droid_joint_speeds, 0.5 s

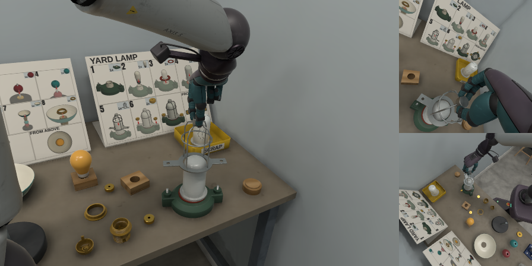R joints 4 12 -9 99 40 51 -72, 530 -4 254, 0 0 -100, 79 62 0, 16, tips 15 30 124, 24 60 125, 6 61 125, -10 43 56, -22 42 51. Torso joints 586. Camera 6 -278 558, 77 39 -50, 48 -87 6

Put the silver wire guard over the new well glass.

[0.01, 0.03, 0.01, 0.04, 0.04, -0.05, -0.06, 0.99, 0.000, 0.000, 0.000, 0.000, 0.000, 0.000, 0.000, 0.000, 0.000, 0.000, 0.000, 0.000, 0.000, 0.000, 0.000, 0.000]
